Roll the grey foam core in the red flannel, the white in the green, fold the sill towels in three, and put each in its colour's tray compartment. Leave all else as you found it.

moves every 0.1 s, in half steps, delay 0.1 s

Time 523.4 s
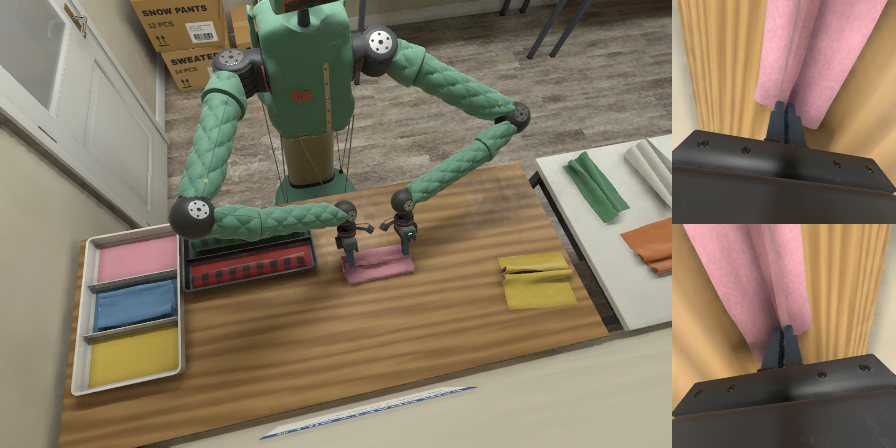C565 R512815353514579440518439423004e402704352 L564814365513579440482562577004e655743470

hold
hold
R497496504
hold
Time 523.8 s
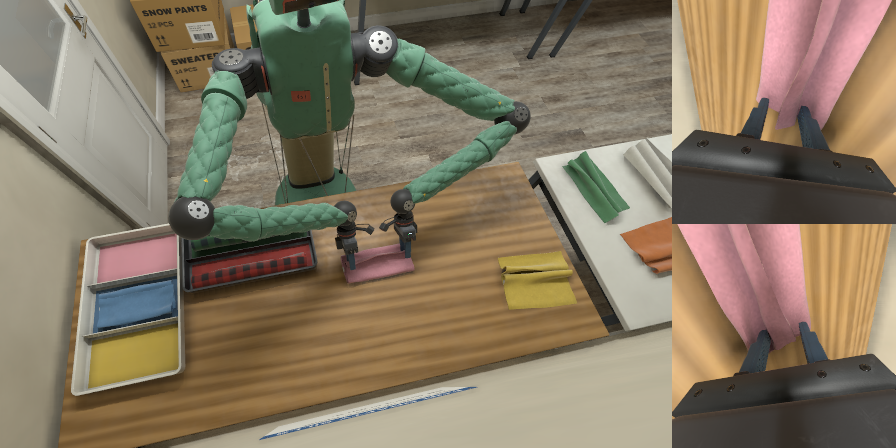C565 R512815353514579440518439423042e402704352 L564814364513578439483562576042e655743470

hold
R498498501
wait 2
R498490505503500501500 L496492506504500500500
R498482510507500501500 L496482511510500502500e499482489
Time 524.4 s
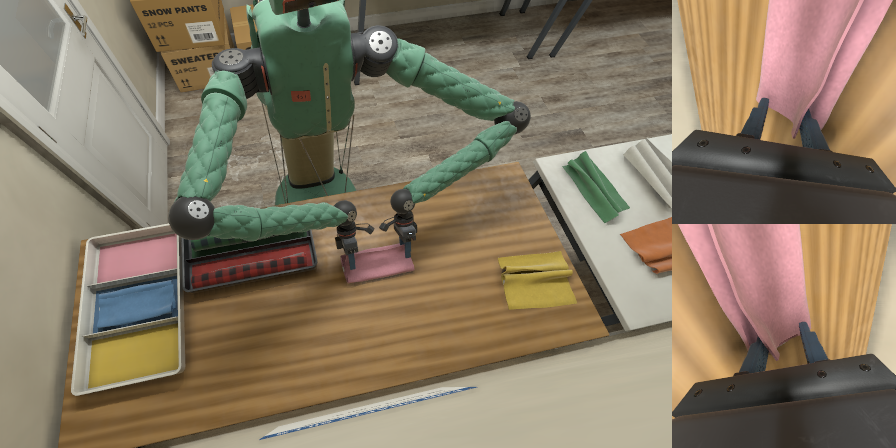C565 R512815353514579441518439423042e402704352 L564814365513579440483562577042e655743470

R497472512517500503500 L496474511517500503500
R497468512525500506500 L496468511524500504500
R496466511529502506500 L496468511529500506500
R495466509532500507500e486468504 L497466508535500508500
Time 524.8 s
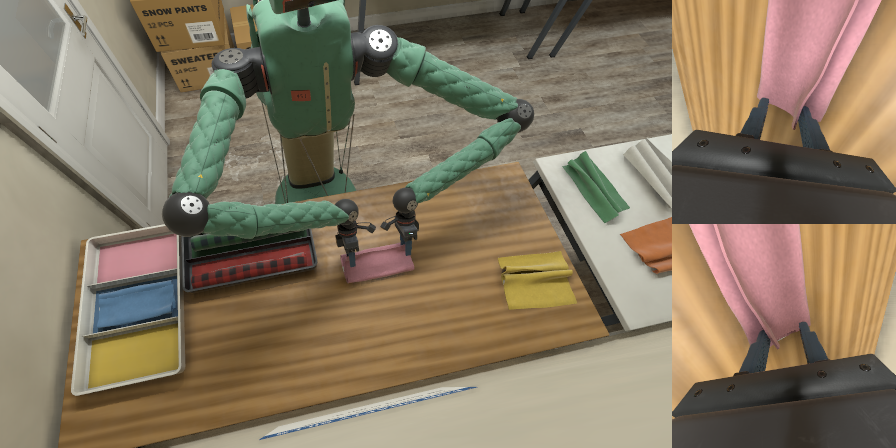C565 R512810355511587451520450416042e400700352 L563809367511586450481551584043e655738468

R497470504535500508500e491474504 L497470504535500508500
R498474496535500508500e493482503 L496472497535500508500
R502482490536500507500e494498501 L498480490536500507500
R504484480534500506500e502506499 L500482480534500506500
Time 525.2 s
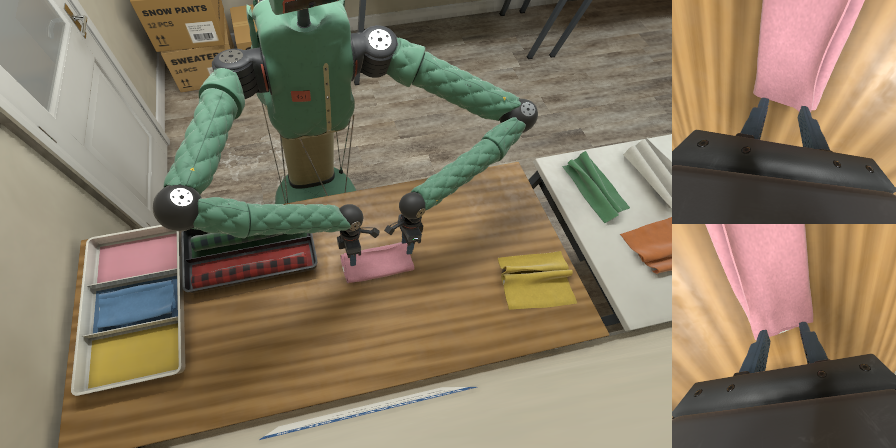C565 R511804356506596473522473406042e397693353 L563804367506596473479528594043e654733463

R506492471535500508500 L502490471534500506500
R508498465535500508500 L504496465535500508500
R509506458535500508500 L505504458535500508500
R510514456532500507500 L505514458534500506500
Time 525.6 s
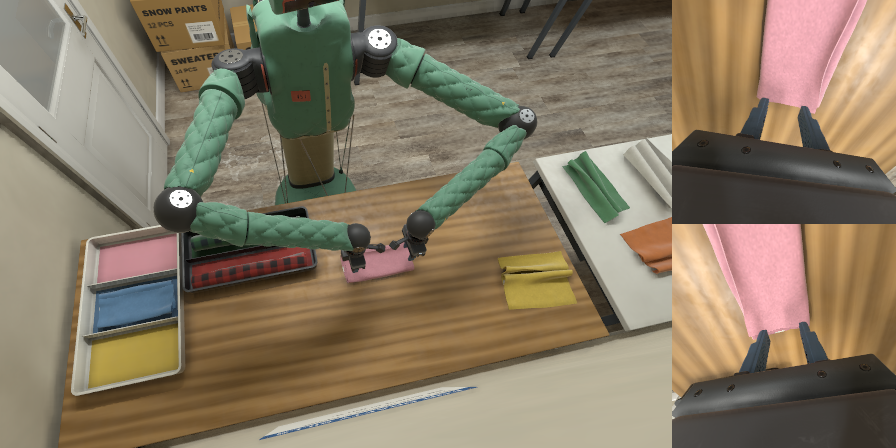C565 R513803349500600498522498403042e397695353 L564803360500600497478503598043e650731454

R510520460527500505500 L504522461527500505500
R508524470521500503500 L504524465521500503500e464514446
R504520480514500502500 L502520477514500502500e472510458
R502514486510500502500 L501512484510500502500
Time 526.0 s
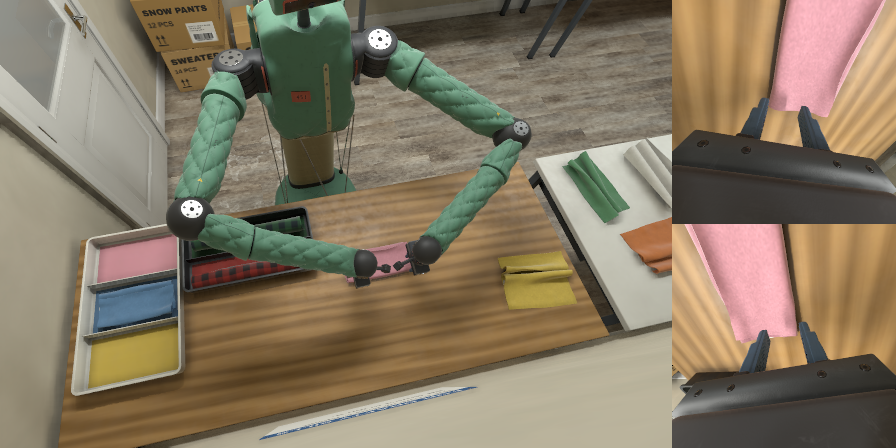C565 R516808341497599516522517404042e401703352 L566808352497599516478484596043e644733443

L499504494
hold
hold
hold
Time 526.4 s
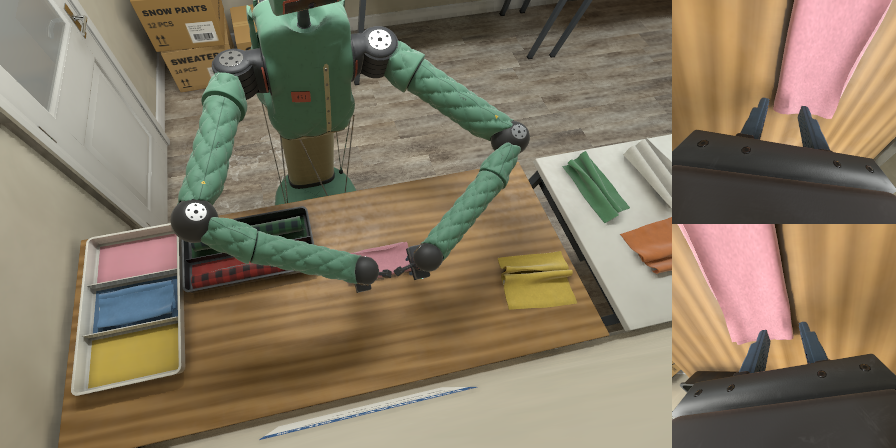C565 R516809340496598519522520404042e403706351 L566809350496598519479481596043e642733440

R496504502 L498502501
R495510504 L496510502
R494520507 L495518503
R494524507 L495524504
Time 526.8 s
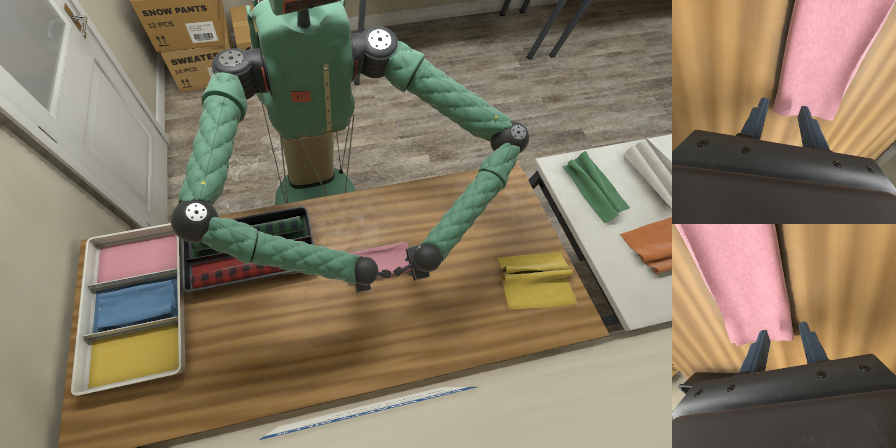C565 R516811340496598519522520404042e402707351 L566811350496598518479481596043e642734440

R493528508e513522499 L496526506
R493526508497500499500 L494528507
R494520507 L493522503497500499500
R496512506 L495514503
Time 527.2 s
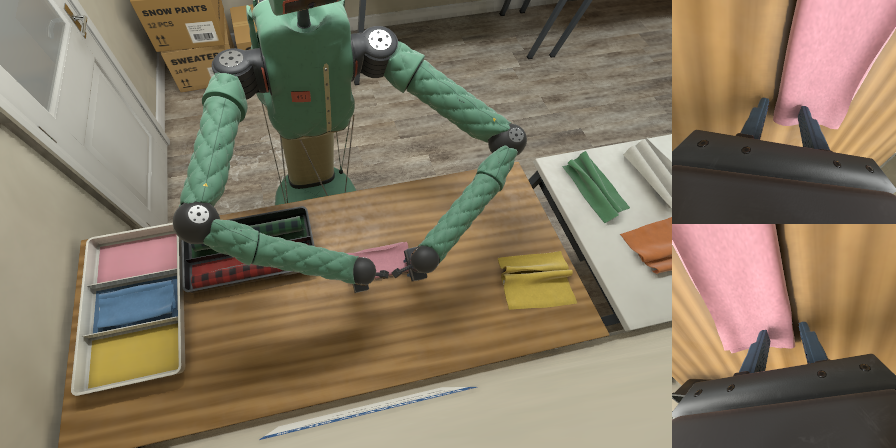C565 R515817341496598518522519404042e403709351 L565817351496598519479481596043e641737440

R497506504 L496504502
R497500504 L497500504
hold
hold
hold
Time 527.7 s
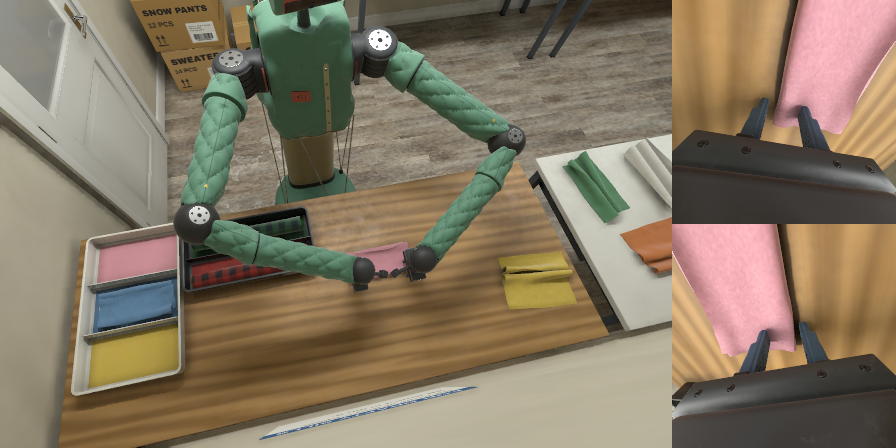C565 R514818342496598518522519404042e403710351 L565819351496598517479482596043e641738440

R498500501 L498500501
R496502502
R497502504 L497502504
R497502504
R499504503
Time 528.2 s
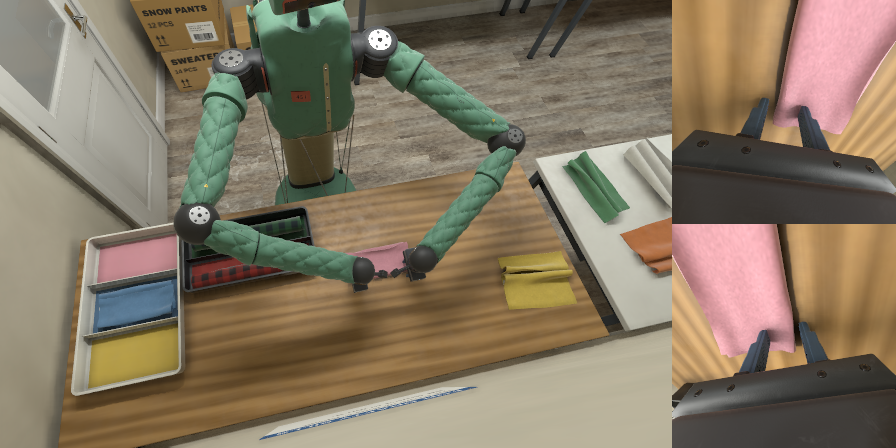C565 R514819342496598518522518404041e403711351 L565819351496598517479483596043e641738440

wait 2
R497504504503500501488 L497502504503500501488
R497502504504500500500 L497502504505498502500
R496502506509500500500 L496502506510498502500
R495502509512500503500 L495500509512500503500
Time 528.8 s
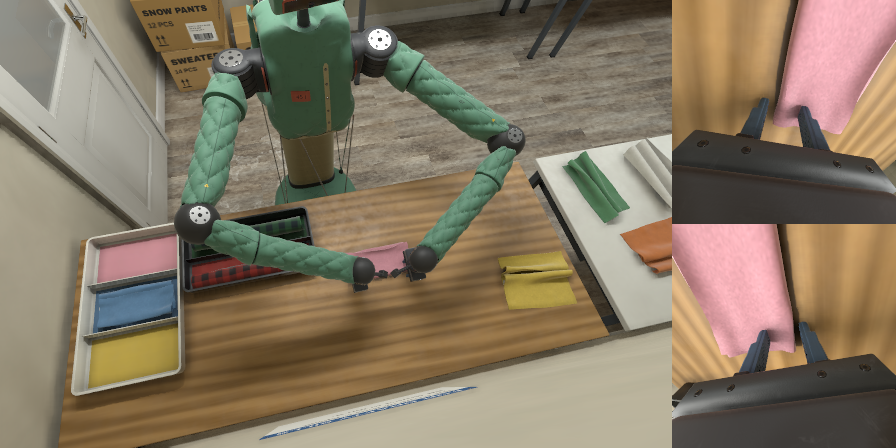C565 R514819342496598519522520404030e403712351 L565819351495598519478481596031e640738440

R495500509512502503500 L496500511512500503497
R496502511510502502500 L496502511512500501500
R496502511507500501500
L497502508504500500500
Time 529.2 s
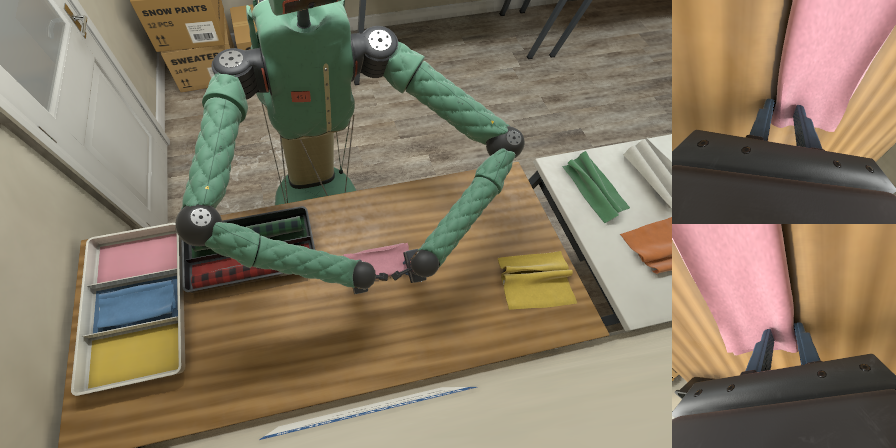C565 R514819342495597525521526406031e403713351 L564818352494597525478474594029e640738439

hold
hold
L497502508503500501504
R497502508504500500490 L497502508504500500490
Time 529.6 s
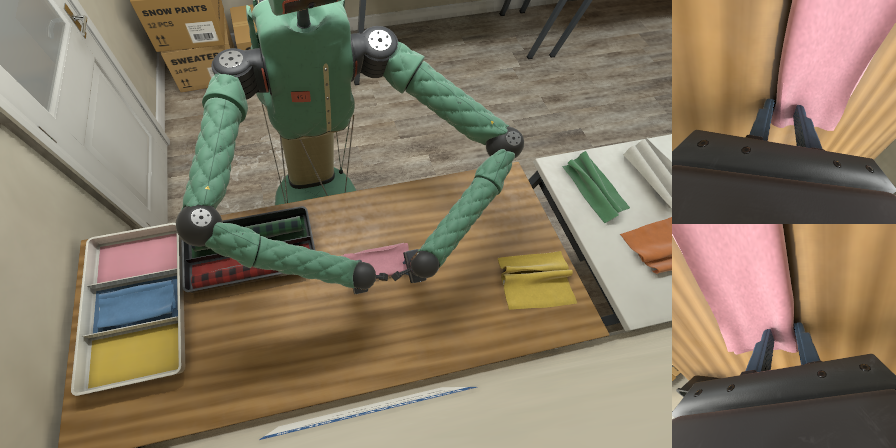C565 R514819343495596526521526406030e403713351 L564818352494596526478473594029e640739439

R495502509507500501500 L497502508
R494500511510500502500 L497502508507500501500
R494498511511500504497 L496498511510500502500
R494500511510500502500 L495498513512500501500
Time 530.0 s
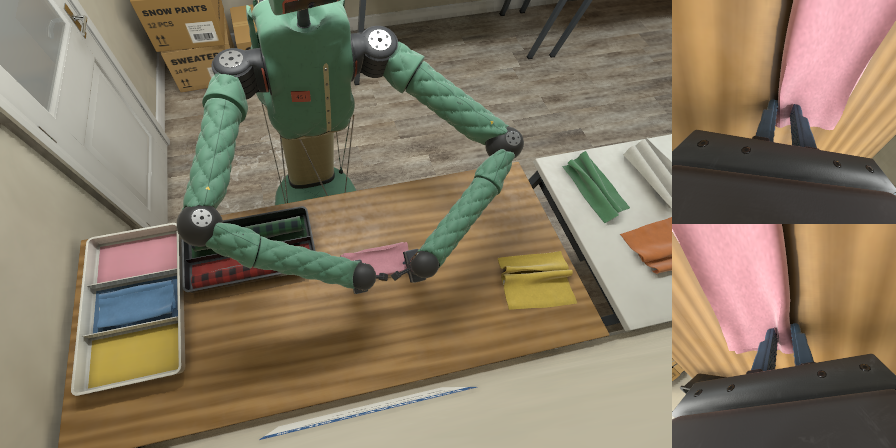C565 R514819344494595529521530407021e403714351 L564818353493596528478471593020e639739438

R495500509507500501500 L496498511510500502500
R495500509507500501500 L497498508
L496498506503500501503
hold
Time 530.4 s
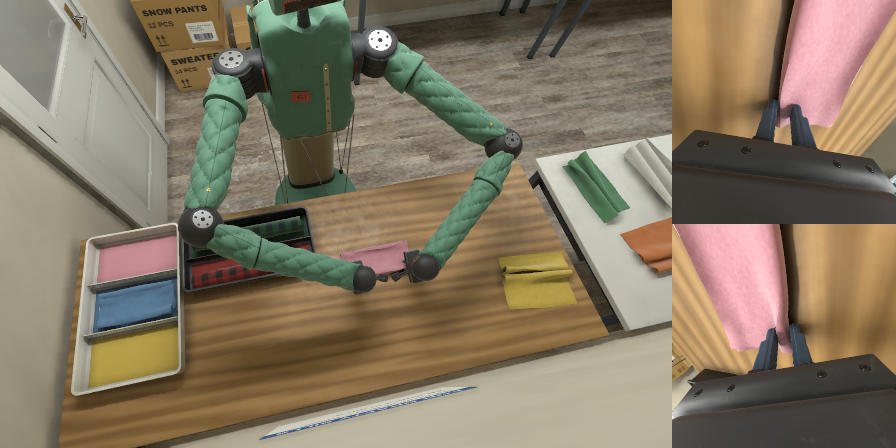C565 R513819345493593535521536409018e404716351 L564818354492594534479465591020e639739438

R498500505500500500504
L498500501500500500497
hold
R498502501500500500497
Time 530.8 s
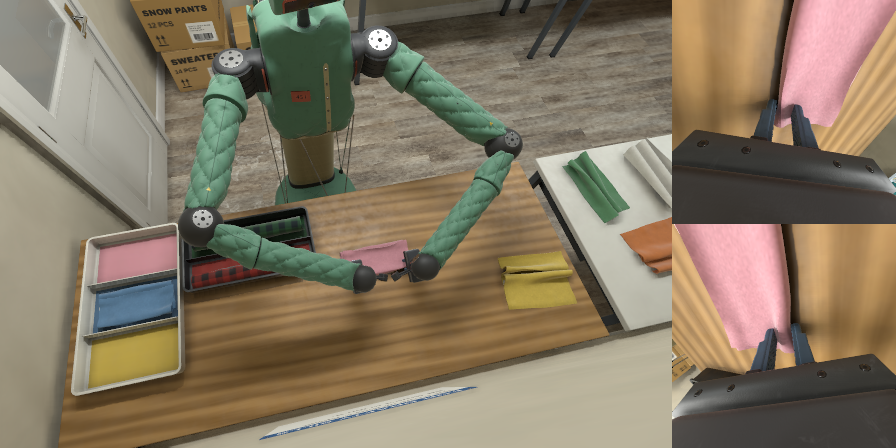C565 R513818346492593535521536409022e404716351 L564818355492594534479465591020e639740437

hold
hold
R498500501500500500490 L498498501500500500490
R498498501499500498490 L498498501497500499490
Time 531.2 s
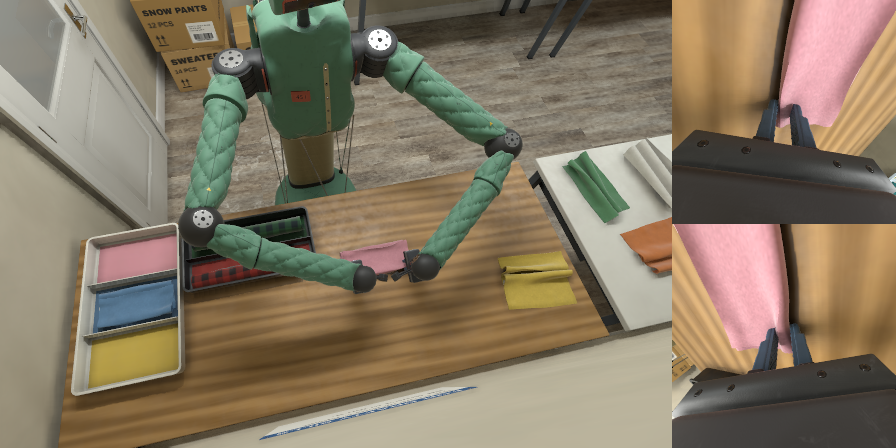C565 R513819346492593535521536409019e404716351 L564818355492594535479465591020e639740437

R497496504497500499494 L496498502497500499495
R495496504497500499494 L496498502496500500495
R497496504497500499494 L496498502497500499495
R496498502499500498495
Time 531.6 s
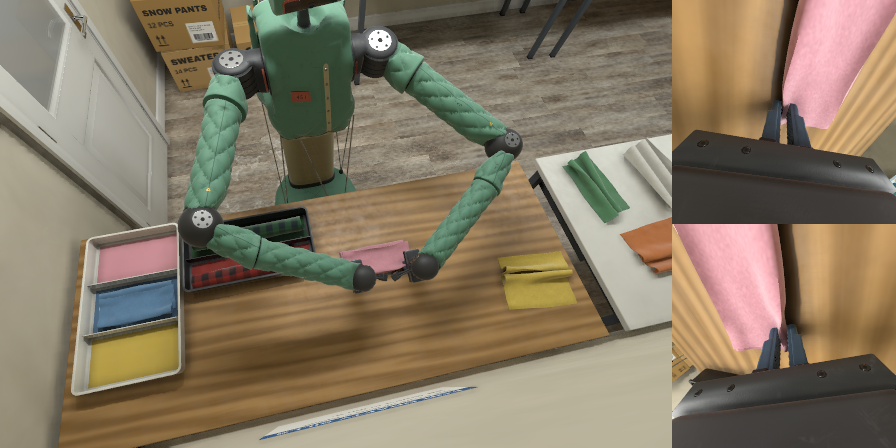C565 R513819346493594534521535409011e403715351 L564818355492594533479466592008e639739438

R498500501500500500495
R498500501500500500495
hold
hold
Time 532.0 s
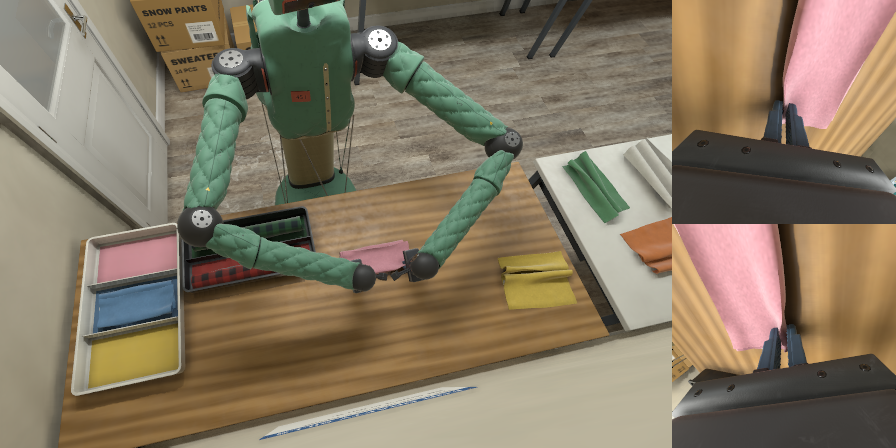C565 R513819346493594534521535409010e403715351 L564818355492594533479466592008e639739438

hold
R498490501497500499500 L499492503496500500500
R499480503495500498500 L501484506493500499500
R497466504490500498500 L499470512490500498500
R497454508486500498500 L497456517488500497490
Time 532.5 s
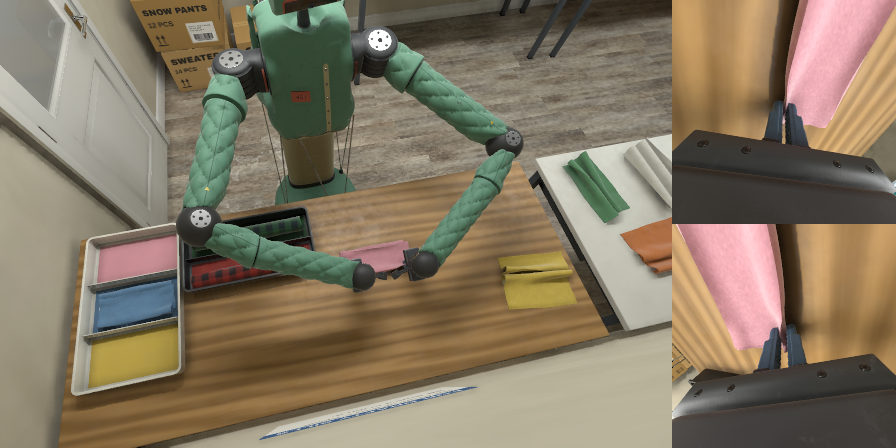C565 R513817346493594532521533408010e403714351 L564817355492595531479468592006e640739439

R494444511483502497500 L493446519485500496500
R491440518482500495500 L491442519482500495500
R487440519482500495500 L489442518480500496500e514476516
R487442519483500497500 L489442518483500497500e514476516
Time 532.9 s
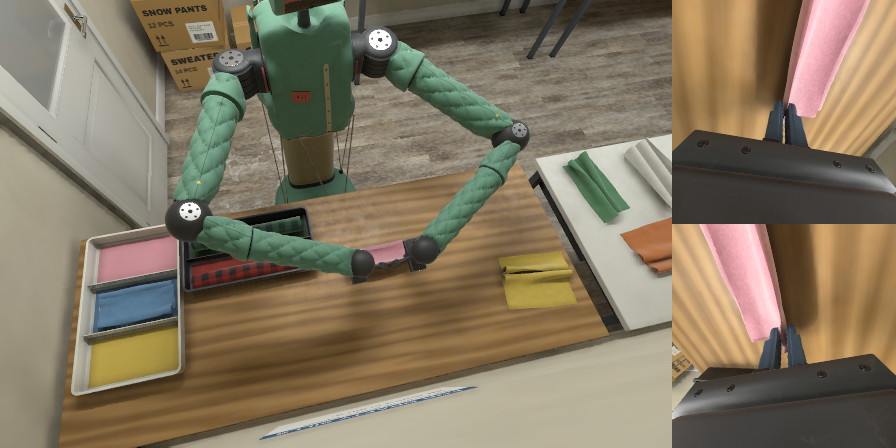C565 R513807348496598521521522405010e398705352 L563808359495598521478479595006e644735444

R489440518483500497500 L489442518485500496500e512478512
R486442522486500498500e485458507 L487442519485500496500e510482511
R482440522488500497500e482458508 L482442519488500497500e505482506
R479440521490500498500 L476442520490500498500
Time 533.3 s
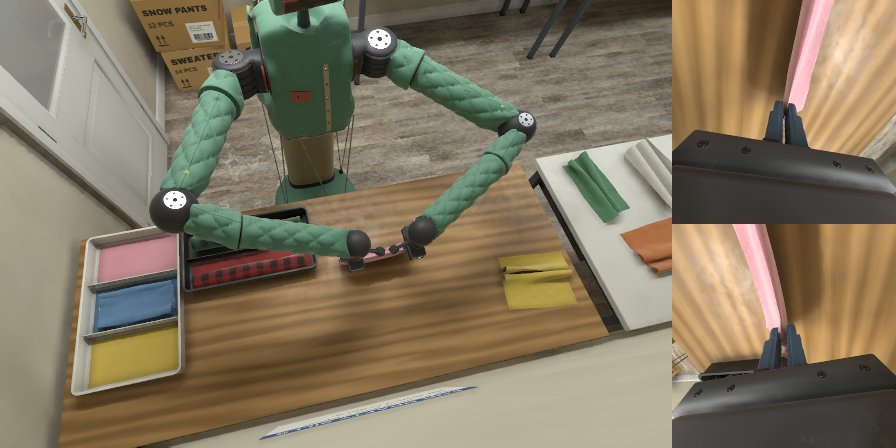C565 R510794352499600509522509403010e392692354 L561795363498600508478492597006e648728449

R474444521493500499500 L473444522492500497500
R474446519495500498500 L475446523493500499500
R475446518495500498500 L474446521495500498500
R475446518496500500500 L474446519496500500500
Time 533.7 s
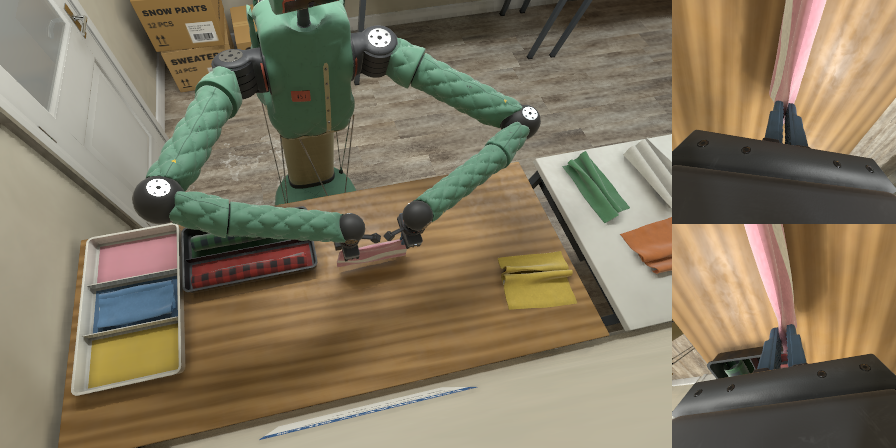C565 R506785356500600504522504402010e387686356 L556785367499600503478497597006e649725450

R475450518496500500500 L475450516496500500500
R476456515e483476510 L478454515497500499500
R481466511497500499500e488482508 L482462513497500499500e493486485
R485476507 L486472509
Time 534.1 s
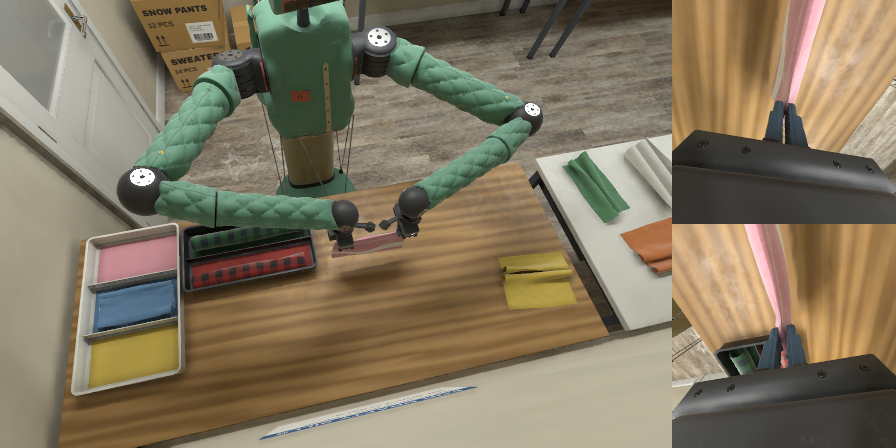C565 R501775359501600501522501402010e381680358 L552775370499600500477500597005e649722449

R492488506 L493486503
hold
hold
L498496501499500498500
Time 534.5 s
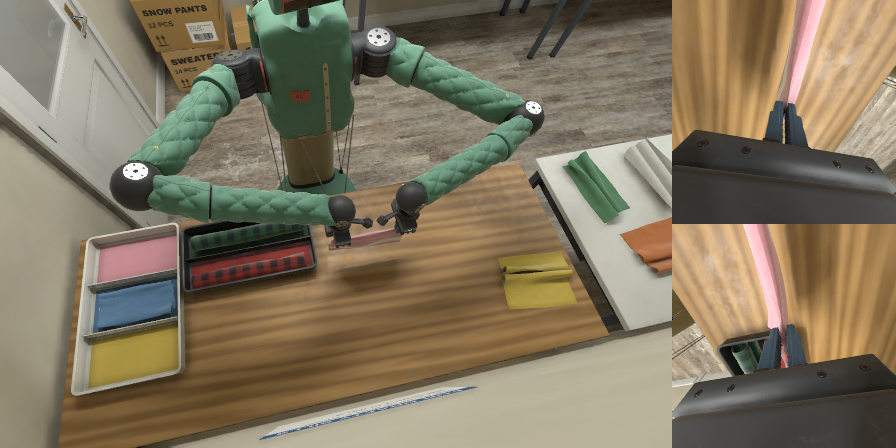C565 R500772360501600500522500402010e379678359 L550772371499600499478500597005e649720449

hold
hold
R496496502
hold
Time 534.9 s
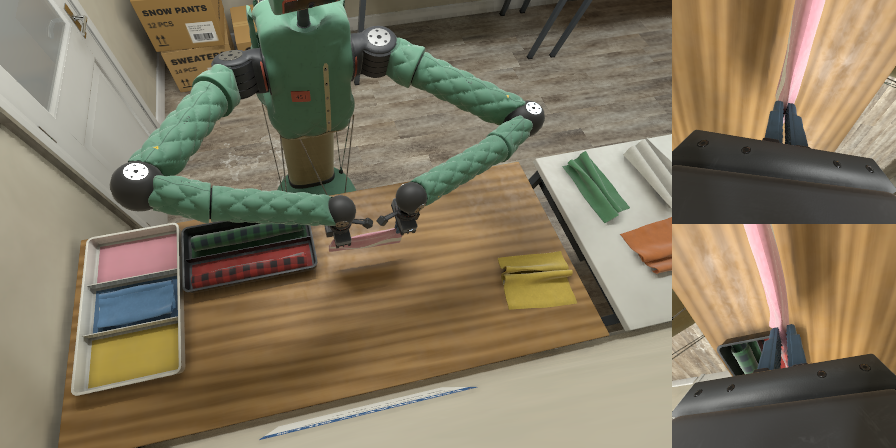C565 R500772360501600500522500402010e379678359 L550772371500600499478501597005e649719448

hold
hold
B500500499
B501500492
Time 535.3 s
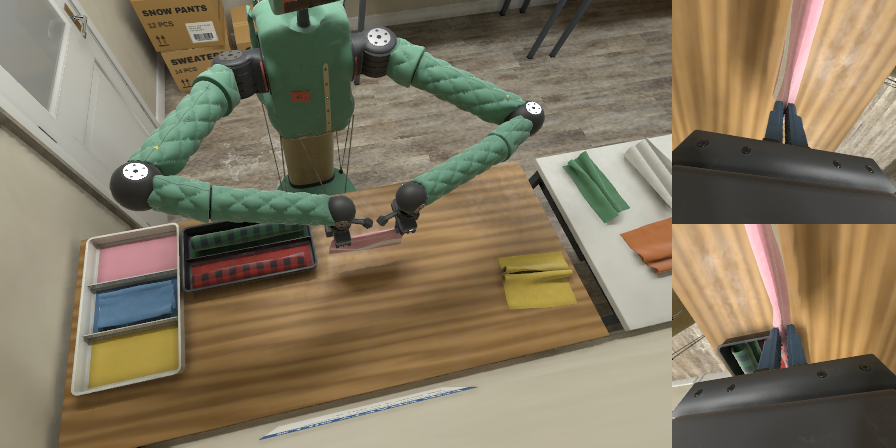C565 R500772360501600500522500402010e379678360 L550772371500600499478501597005e649719448

B503501479
B505502465
L496498500 B506502454
B507502443
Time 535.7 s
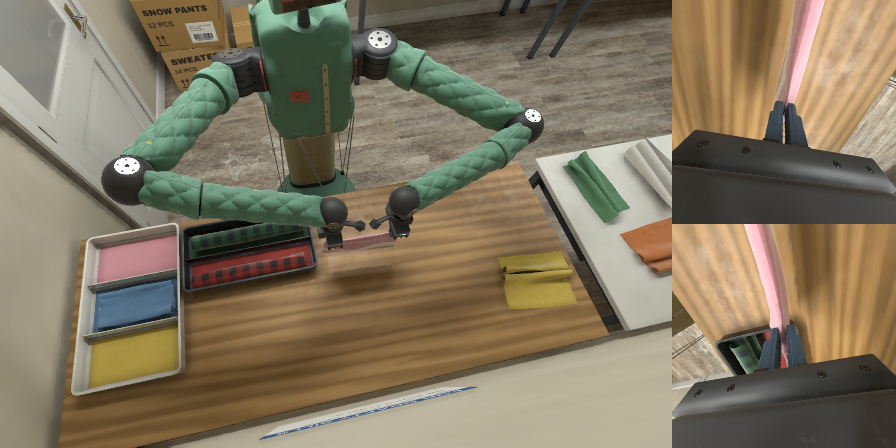C565 R492772358501600500516500401010e371678364 L543772365500600499483501599005e645720437

B508502434
B510502425
B510503422
B510503420
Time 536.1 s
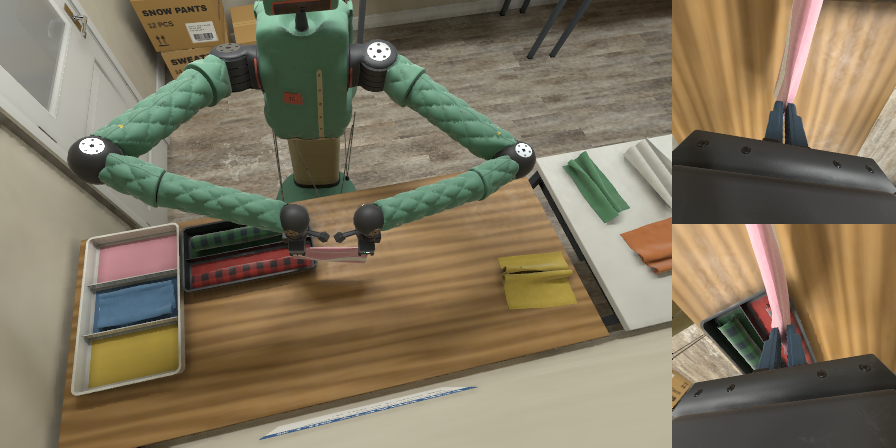C565 R464772353501600500498500400010e346678381 L515772351500600499501501600005e629720403

B510503419
B510502421
B509502427
B509502434
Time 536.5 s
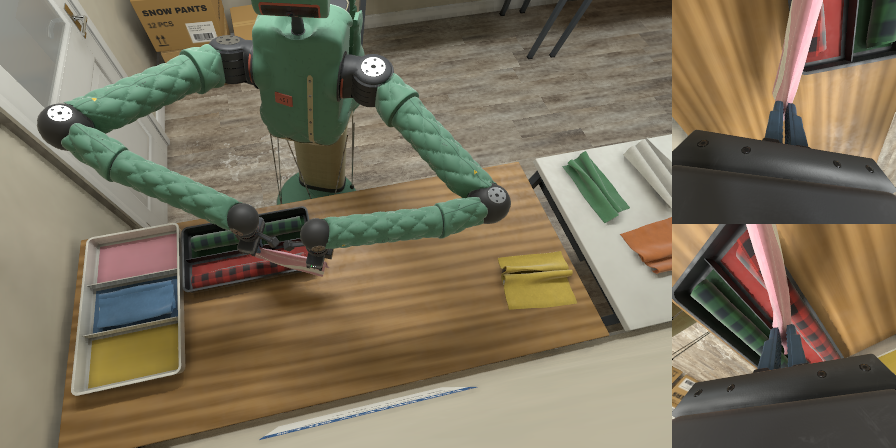C565 R425772355501600500473500404010e315678415 L474772340499600499526501597005e594719359

B507502446
B505502457
B504501470
B502500484
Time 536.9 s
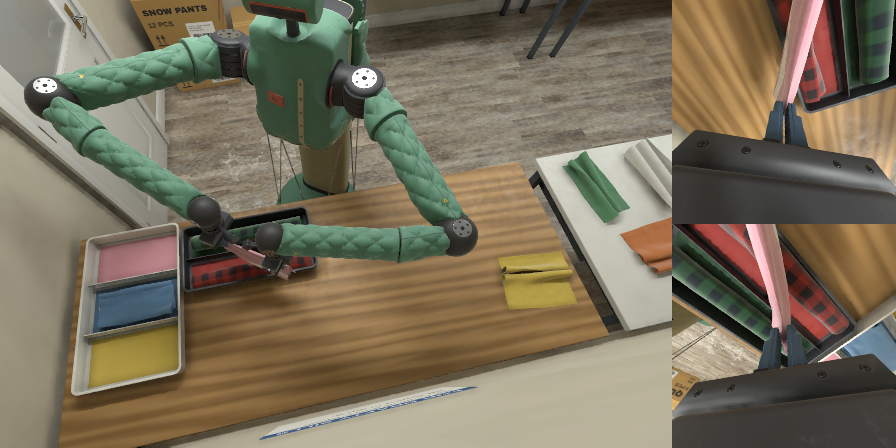C565 R404772360501600500461500408010e306678430 L451772339500600499539501592005e577719344

hold
hold
hold
hold
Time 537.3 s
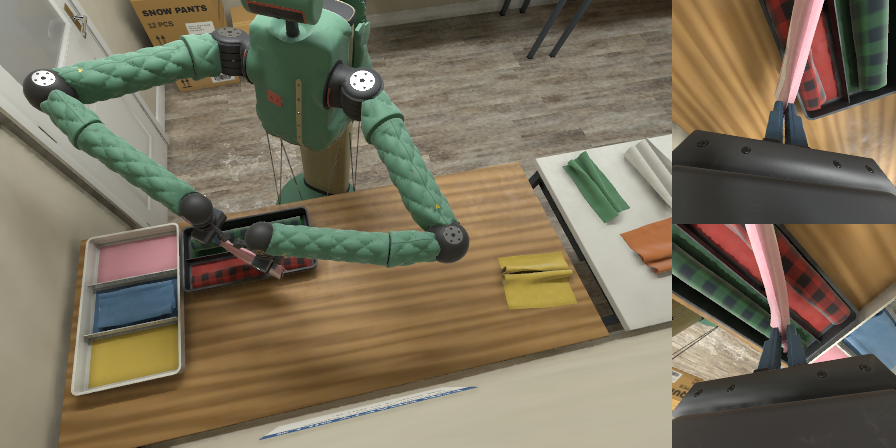C565 R400772361501600500458500409010e304678434 L447772339499600499541501591005e573719341

hold
hold
hold
hold
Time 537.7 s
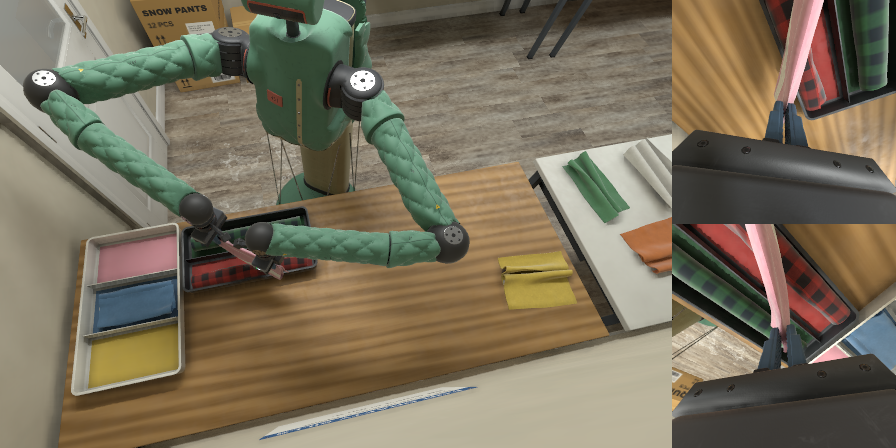C565 R400772361501600500458500409010e304678434 L447772339499600499541501591005e573720341

hold
R488498503500498500500 L490498507500498500500
R473498504500496500500 L476498511
R453498502500494500500 L455496517500496500500
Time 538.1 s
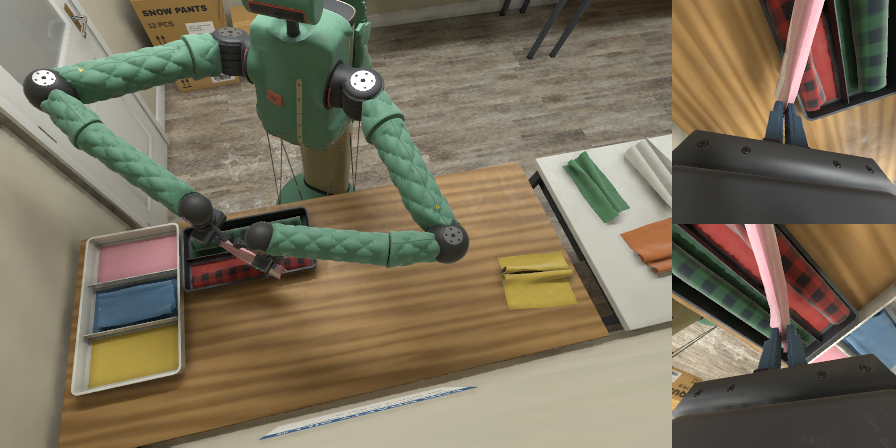C565 R399772361500600500459500409010e304678435 L446772339499600500540501592005e572720341

R437498503500492500500 L439496522499492498500
R427500505500490500500 L430496526499490498500
R420498509500488500500e467512544 L428494529500488500500
R419496507500488500500e468510546 L428494529500488500500
